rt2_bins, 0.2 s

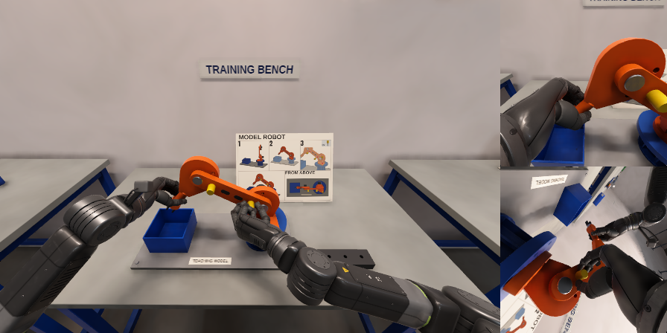R 483 -4 1001, 100 2 0, -2 100 -8, 20, tips 14 30 124, 25 65 125, 7 65 125, -10 43 57, -22 41 51. L 527 201 994, 40 -55 -73, -91 -32 -26, 13, tips 15 -35 123, 22 -61 125, 4 -65 124, -12 -72 121, -29 -67 109. Base. Head 0 29. Camera 118 0 1368, 84 0 -54, 0 -100 0

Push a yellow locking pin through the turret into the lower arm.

0 128 128 128 128 128 128 131 129 120 129 127 133 129 128 131 129 128 127 132 129 126 130 128 128 128 128 128 128 255 128 128 128 128 128 128 128 128 128 128 128 128 128 128 128 128 128 128 128 128
